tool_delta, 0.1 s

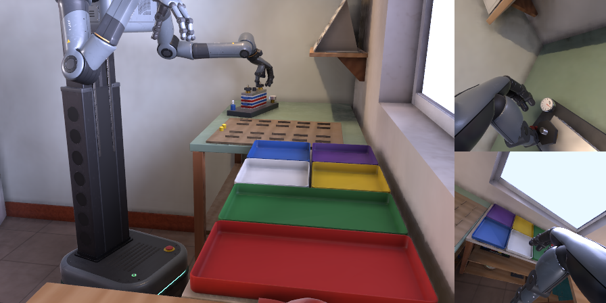R -153 35 1279, 0 100 0, 88 0 -47, 96, tips 17 -13 122, 29 106 123, 6 107 125, -18 107 121. L 175 280 2126, 0 100 0, -77 0 -64, 44, tips 9 -13 123, 26 -73 125, 6 -73 125, -13 -40 66. Base. Camera 1198, 0 28 96, 100 0 0

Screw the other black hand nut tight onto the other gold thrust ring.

R499501501500500500500 L526502499501501500489t507489500i500500500m500500500r500499499 B500500501
